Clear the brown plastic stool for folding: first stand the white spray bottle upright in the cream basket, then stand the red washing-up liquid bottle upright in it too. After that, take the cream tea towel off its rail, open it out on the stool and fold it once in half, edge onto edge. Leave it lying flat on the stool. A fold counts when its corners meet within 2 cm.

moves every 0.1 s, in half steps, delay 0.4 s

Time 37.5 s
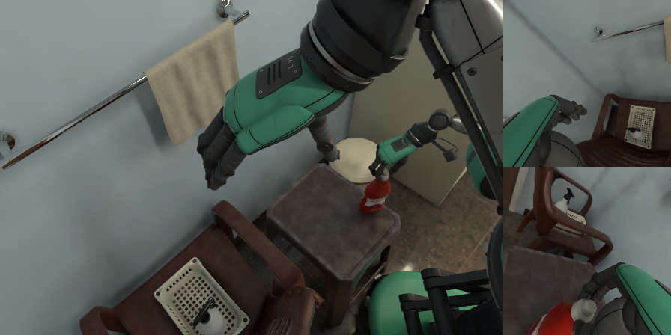C554 R572720393490599497403490479021t515529624i524566625m505564625r490541557l478541552e668670356 L495571303503600500600497497096t515512623i521394624m504394625r487393622l472396602e558577251

hold
R493492499
R483488496
R468478492502502501500
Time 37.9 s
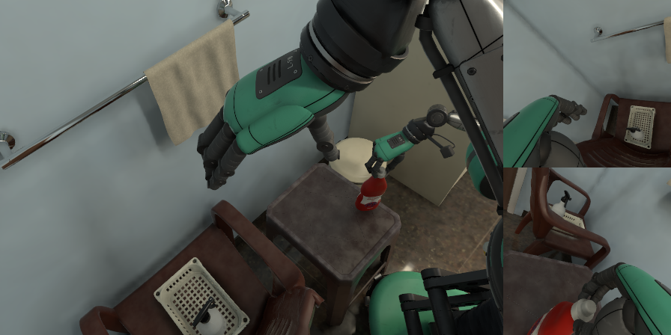C554 R570718393490599497403490479021t515529624i524566625m506564625r490542556l478542551e668670357 L495571303503600500600497497096t515512623i521394624m504394625r487393622l472396602e558577251

R456472491502506501500
R440464488500508500500
R429458487499508502500
R420452485499508502500
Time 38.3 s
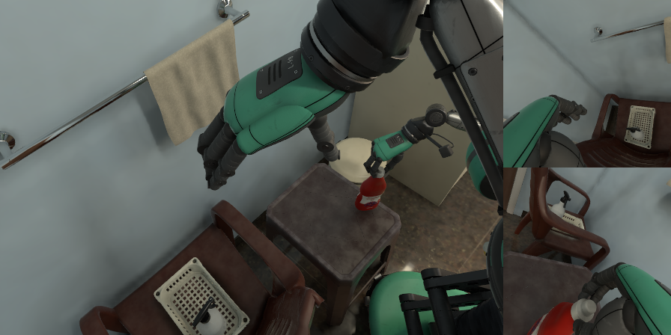C554 R568716393490599497403490479021t515529624i524566625m506564625r490543556l478542551e667671360 L495571303503600500600497497096t515512623i521394624m504394625r487393622l472396602e558577251

R416450484502508501500
R415450481502508501500
R413454477502510501500
R410456475500510500500
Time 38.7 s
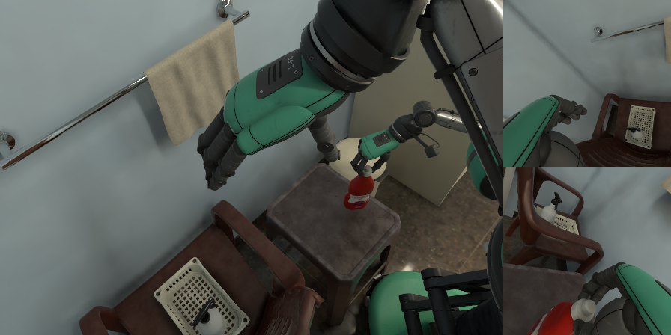C554 R555710391490599498402490484021t515529624i524566625m506564625r490543556l478542551e659676371 L495571303503600500600497497096t515512623i521394624m504394625r487393622l472396602e558577251

R410458472499508502500
R408460468499508502500
R406464464500508503500e391488556
R405464462500508503500e388480551
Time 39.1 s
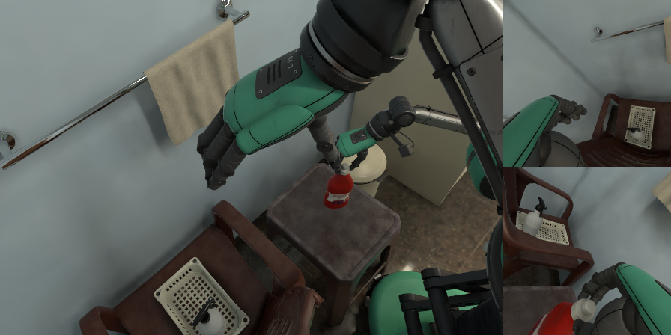C554 R536700387490600499401490490021t515529624i524566625m506564625r490543556l478542551e643679387 L495571303503600500600497497096t515512623i521394624m504394625r487393622l472396602e558577251

R405464462500508503500e385470544
R405464462499508502500e386464534
R405466462499508502500e385472516
R406470458500508503500e387490491
